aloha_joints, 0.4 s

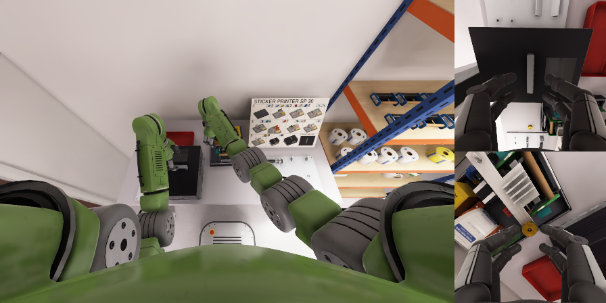R joints -29 39 12 43 141 117 20, 579 77 115, 0 0 -100, -86 50 0, 33, tips 18 -24 147, 18 24 147, -18 23 146, -18 -24 146. L joints 10 -38 82 69 120 148 -70, 413 255 188, 0 0 -100, 100 0 0, 46, tips 18 31 147, 18 -31 146, -18 -31 147, -18 31 146. Torso joints 847. Base. Head 0 60. Camera 100 2 827, 50 0 -87, 0 -100 0
[0.170, -0.657, 1.426, 1.202, 2.087, 2.590, -1.222, 0.36, 0.018, 0.031, 0.147, 0.018, -0.031, 0.146, -0.018, -0.031, 0.147, -0.018, 0.031, 0.146, -0.505, 0.685, 0.216, 0.756, 2.458, 2.038, 0.350, 0.26, 0.018, -0.024, 0.147, 0.018, 0.024, 0.147, -0.018, 0.023, 0.146, -0.018, -0.024, 0.146, 0.847, 0.000, 0.000, 0.000, 0.002, 1.048]

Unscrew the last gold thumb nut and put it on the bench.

[0.170, -0.657, 1.426, 1.202, 2.087, 2.590, -1.222, 0.37, 0.018, 0.031, 0.147, 0.018, -0.032, 0.146, -0.018, -0.032, 0.146, -0.018, 0.031, 0.146, -0.495, 0.703, 0.185, 0.770, 2.459, 2.038, 0.658, 0.26, 0.018, -0.024, 0.147, 0.018, 0.025, 0.147, -0.018, 0.024, 0.146, -0.018, -0.024, 0.146, 0.848, 0.000, 0.000, 0.000, 0.001, 1.048]
